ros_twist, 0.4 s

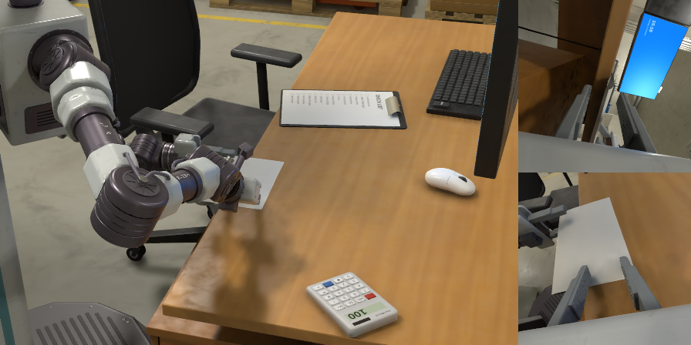R 382 -273 11, 54 55 -64, 71 -70 0, 50. L 447 -112 -5, 72 -69 0, -1 0 100, 43. Camera -318 -1574 913, 43 76 -50, 87 -49 0

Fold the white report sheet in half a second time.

right_twist: {linear: {x: 0.000, y: 0.000, z: 0.000}, angular: {x: 0.00, y: 0.00, z: 0.00}}
right_gripper: {position: 0.051}
left_twist: {linear: {x: 0.029, y: -0.028, z: 0.015}, angular: {x: 0.00, y: 0.00, z: 0.00}}
left_gripper: {position: 0.000}
